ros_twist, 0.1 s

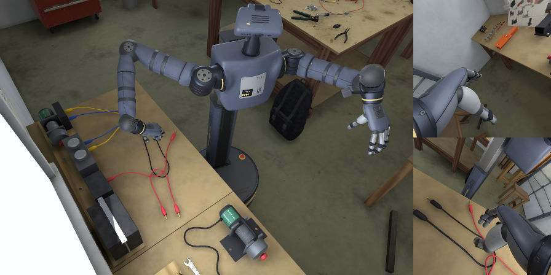R 83 -473 120, -5 -1 -100, -17 99 0, 34, tips 15 22 124, 24 71 125, 6 71 125, -10 40 66, -22 39 60. L 586 170 461, 0 0 -100, -100 0 0, 96, tips 15 12 123, 21 -106 124, 4 -106 125, -13 -107 122, -28 -104 102. Base. Camera 962 -593 1248, -56 26 -79, 36 93 5

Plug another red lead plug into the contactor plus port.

right_twist: {linear: {x: -0.042, y: 0.093, z: -0.050}, angular: {x: -0.03, y: 0.00, z: -0.71}}
right_gripper: {position: 0.034}
right_thumb: {thumb_x: 0.000, thumb_y: 0.000, thumb_z: 0.000}
right_index: {index_x: 0.000, index_y: 0.000, index_z: 0.000}
right_middle: {middle_x: 0.000, middle_y: 0.000, middle_z: 0.000}
right_ring: {ring_x: 0.000, ring_y: 0.000, ring_z: 0.000}
right_little: {little_x: 0.000, little_y: 0.000, little_z: 0.000}
left_twist: {linear: {x: 0.000, y: 0.000, z: 0.000}, angular: {x: 0.00, y: 0.00, z: 0.00}}
left_gripper: {position: 0.096}
left_thumb: {thumb_x: 0.000, thumb_y: 0.000, thumb_z: 0.000}
left_index: {index_x: 0.000, index_y: 0.000, index_z: 0.000}
left_middle: {middle_x: 0.000, middle_y: 0.000, middle_z: 0.000}
left_ring: {ring_x: 0.000, ring_y: 0.000, ring_z: 0.000}
left_little: {little_x: 0.000, little_y: 0.000, little_z: 0.000}
cmd_vel: {linear: {x: 0.000, y: 0.000}, angular: {z: 0.00}}
